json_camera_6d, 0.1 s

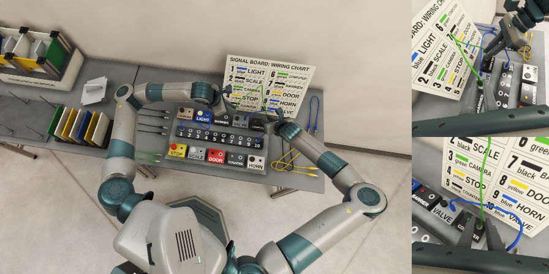R 305 -91 1171, -16 -29 94, 97 -24 9, 26. L 126 -129 1065, 55 15 82, 26 90 -34, 13. Base. Camera 1157, 0 -35 -94
{"right": {"position": [0.305, -0.091, 1.171], "rotation": [-0.198, -0.928, -0.315, 0.967, -0.237, 0.089], "gripper": 0.026}, "left": {"position": [0.126, -0.129, 1.065], "rotation": [0.791, -0.401, -0.462, 0.260, 0.904, -0.340], "gripper": 0.013}, "base": [0.000, 0.000, 0.000]}

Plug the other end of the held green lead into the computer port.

{"right": {"position": [0.314, -0.081, 1.119], "rotation": [0.022, -0.956, -0.291, 0.994, -0.011, 0.110], "gripper": 0.028}, "left": {"position": [0.118, -0.116, 1.062], "rotation": [0.791, -0.402, -0.462, 0.261, 0.904, -0.339], "gripper": 0.000}, "base": [0.000, 0.000, 0.000]}
